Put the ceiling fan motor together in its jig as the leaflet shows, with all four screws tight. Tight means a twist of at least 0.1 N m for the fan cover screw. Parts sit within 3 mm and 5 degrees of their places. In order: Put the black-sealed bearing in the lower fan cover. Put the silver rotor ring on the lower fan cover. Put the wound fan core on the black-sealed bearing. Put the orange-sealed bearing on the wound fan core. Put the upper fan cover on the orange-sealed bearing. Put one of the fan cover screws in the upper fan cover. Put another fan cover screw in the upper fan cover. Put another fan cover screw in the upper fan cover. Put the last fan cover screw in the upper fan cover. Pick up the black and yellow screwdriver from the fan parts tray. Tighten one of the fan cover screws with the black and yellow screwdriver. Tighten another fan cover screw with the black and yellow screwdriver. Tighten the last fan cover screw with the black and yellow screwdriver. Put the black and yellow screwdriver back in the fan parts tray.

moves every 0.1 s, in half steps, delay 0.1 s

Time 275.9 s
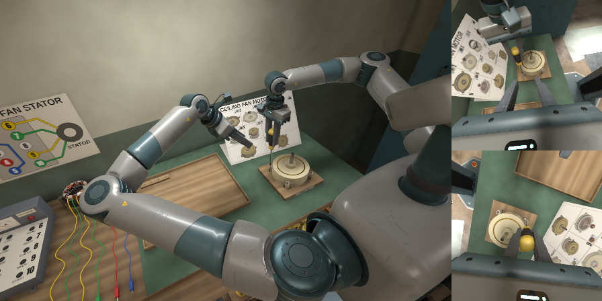C540 R542650441499600499442500581029e627579448 L514629419559576528543500410046e427601333

R501504499500502500500
R503504497500500500500
R503498497500492500500
R503492497500476500500
R501490499500438500500
R501492499500400500500
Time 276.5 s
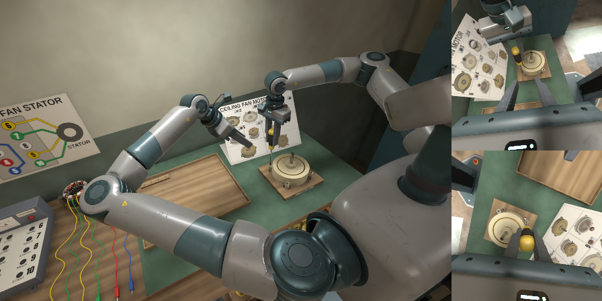C540 R542650441499600499435500576029e627579448 L513629419559576528543500410046e427601333

R503496497500374500500
R503498497500364500500
R503498497500362500500
R504498499500362500500
R504498499500362500500
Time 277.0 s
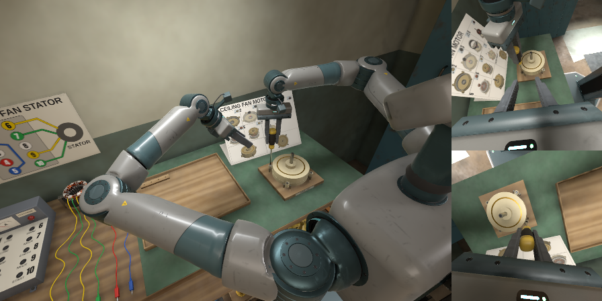C540 R542649441500600499400500493029e627584449 L514629419559576528543500410046e427601333

R503498500500362500500e494518503
R501498499499360501500
R501498499500360500500
R501498499500360500500
R503498500500362500500
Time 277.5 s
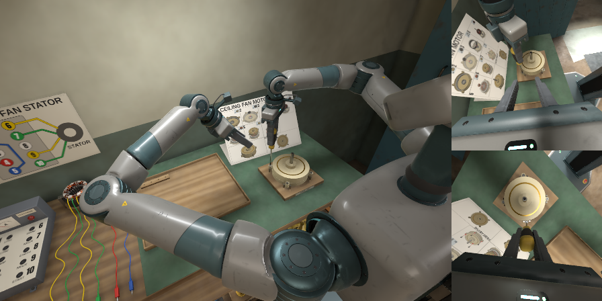C540 R542649441501600499456500410029e626588450 L514629419559576528543500410046e427601333

R501498499500362500500
R503498500500362500500e496512501
R501498499500360500500
R501498499500360500500
R501498499500360500500
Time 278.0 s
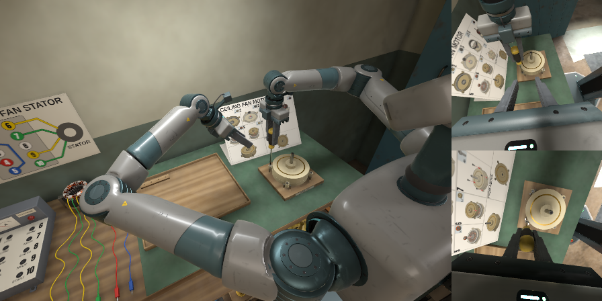C540 R542649441501600500555500417029e626591450 L514629419559576528543500410046e427601333

R501498499500362500500
R501498499499362499500
R501498499500362500500
R501498499501360499500e499512501
R501500499501366499500
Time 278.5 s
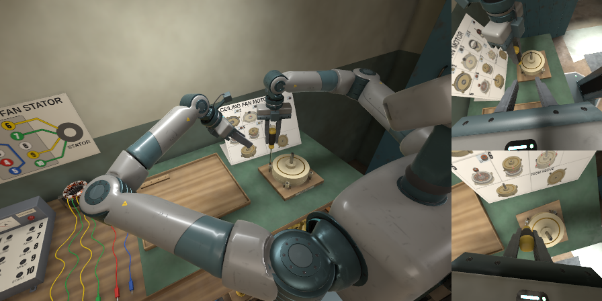C540 R542649441500600501600500506029e625594450 L514629419559576528543500410046e427601333

R501504499501398499500
R501510499500442500500
R501508499500514500500
R503506500501576501500
R503504500501618501500e499490499
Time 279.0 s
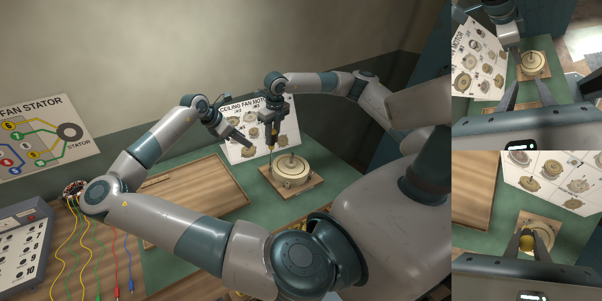C540 R542650441500600501587499550029e625596451 L514629419559576528543500410046e427601333

R503504500501634501500
R503504500500638500500
R503504500500638500500
R504504499501638501500
R503504497503630500500
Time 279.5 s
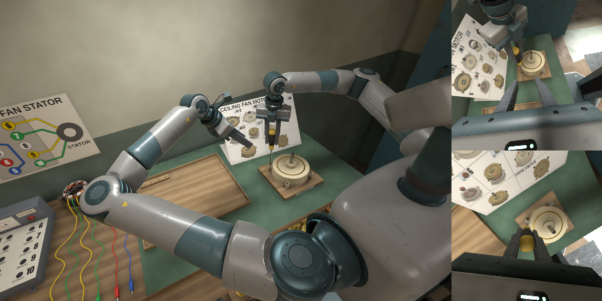C540 R542650441501600500590499456029e625594450 L514629419559576528543500410046e427601333

R503504497503592500500
R501504499500548500500
R503504500500516500500
hold
hold
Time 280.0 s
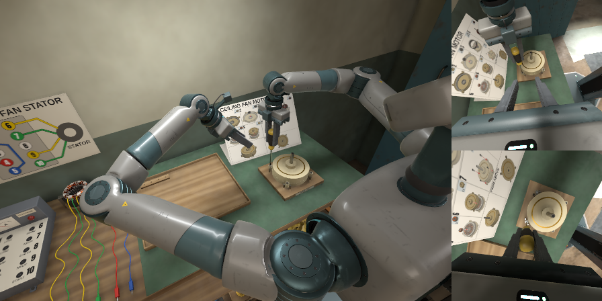C540 R542650441501600500558499419029e625593450 L514629419559576528543500410046e427601333

R504504499501546501500
R503504497501588501500e503494500
R503504497501622501500
R501504499500628500500
R501504499500632500500
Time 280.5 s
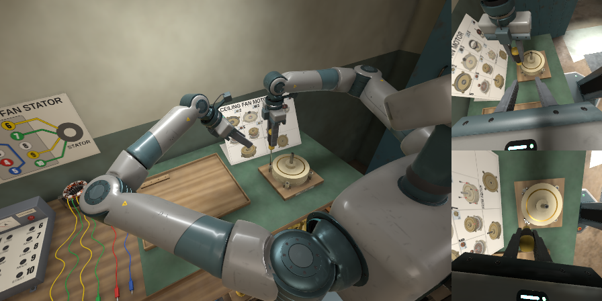C540 R542650441501600500513500401029e626591450 L514629419559576528543500410046e427601333

R501504499500632500500e501490499
R501504499501632499500
R501504499501632501500
R501504499500632500500
R501504499501632501500
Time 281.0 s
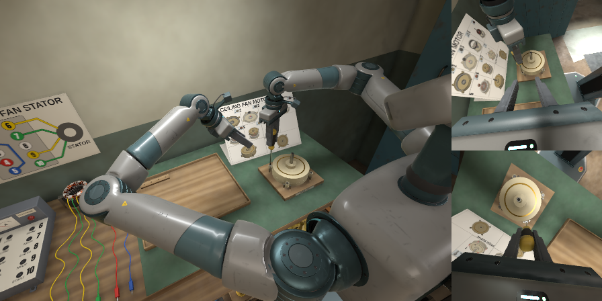C540 R542650441501600499425500433029e626589450 L514629419559576528543500410046e427601333

R501504499500632500500e500484497
R501506499501632499500
R501506499501632499500
R501506499501630499500
R501506499501630501500
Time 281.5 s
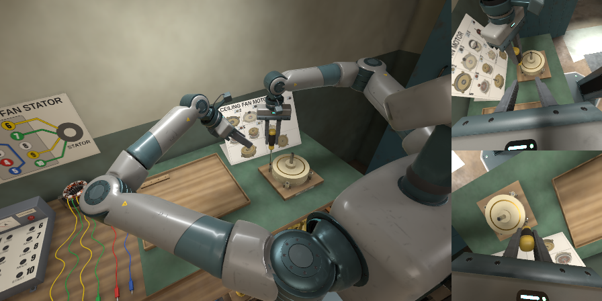C540 R542650441500600499403500524029e627585449 L514629419559576528543500410046e427601333

R501504499501622501500
R501498499
R501494499500524500500
R501492499500458500500
R503492497500414500500
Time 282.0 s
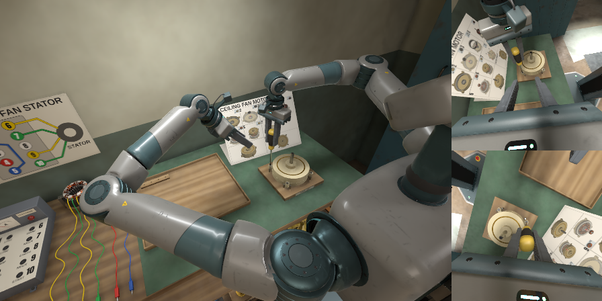C540 R542650441500600499432500574029e627582449 L514629419559576528543500410046e427601333

R503494497500386500500e497514503
R504498499500378500500
R501498499500374500500
R501498499500374500500
R503498497500374500500
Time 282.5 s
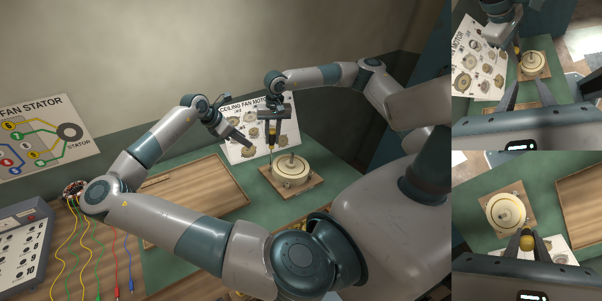C540 R542650441500600499400500498029e627585449 L514629419559576528543500410046e427601333

R503498497500374500500
R503500497500374500500
R503498500500374500500e496512501
R503498500500376500500
R503498500500376500500
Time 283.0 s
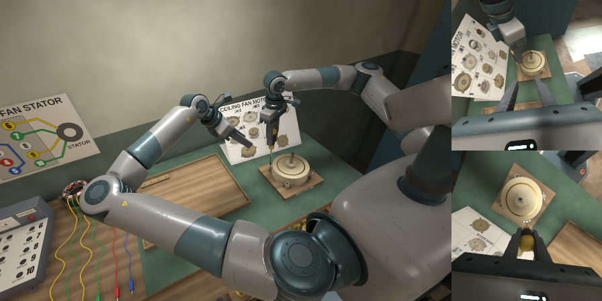C540 R542650441501600500443500418029e626589450 L514629419559576528543500410046e427601333

R501498499499374501500
R501498499500374500500
R501498499500374500500
R501498499500380500500
R501504499500406500500
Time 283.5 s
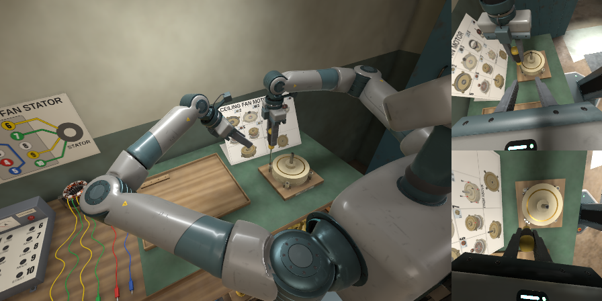C540 R542650441501600500533500405029e625592450 L514629419559576528543500410046e427601333

R504510499499446499500
R504510499500512500500
R501508499500570500500e500498500
R501506499500610500500e499488499
R501506499500624500500
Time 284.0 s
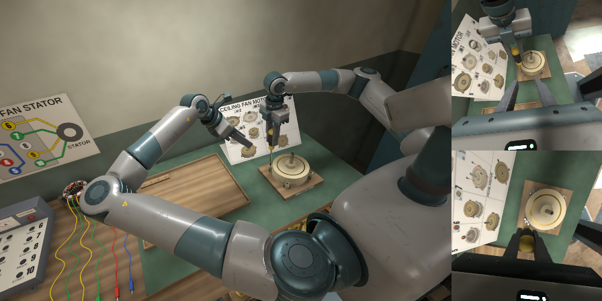C540 R542650441501600500540500408029e625593450 L514629419559576528543500410046e427601333

R501506499500628500500
R501508499500628500500
R501508499501628501500
R503508497501620501500
R503508497501586501500
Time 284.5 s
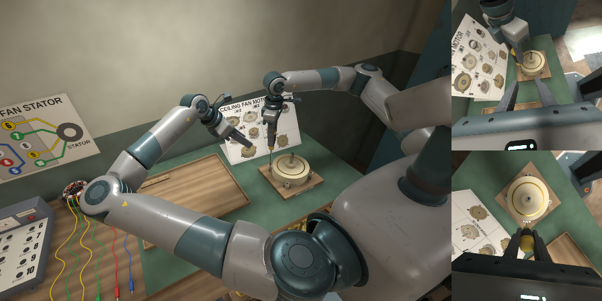C540 R542650441501600499450500413029e626590450 L514629419559576528543500410046e427601333

R501508499500546500500
hold
hold
hold
R503508500500532500500
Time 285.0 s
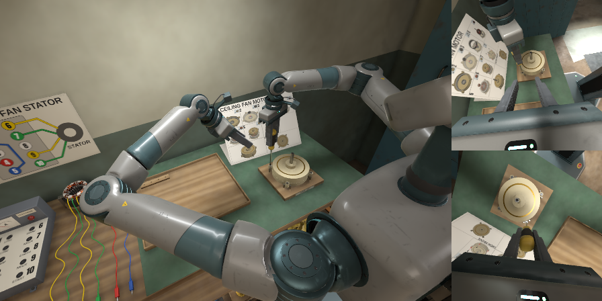C540 R542650441501600499428500430029e626589450 L514629419559576528543500410046e427601333

R501508499500564500500
R501508499500588500500
R501508499501590501500
R501508499501566501500
hold
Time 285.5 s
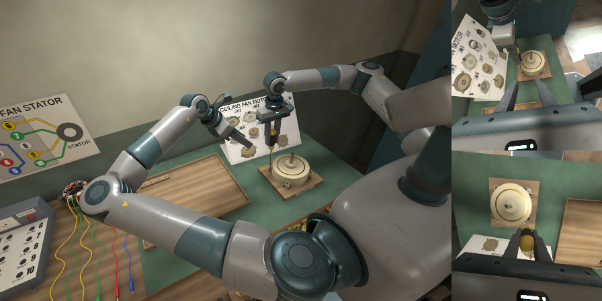C540 R542650441501600499405500470029e626588450 L514629419559576528543500410046e427601333

R503508500
hold
hold
R503508500500490500500
R503506500500476500500
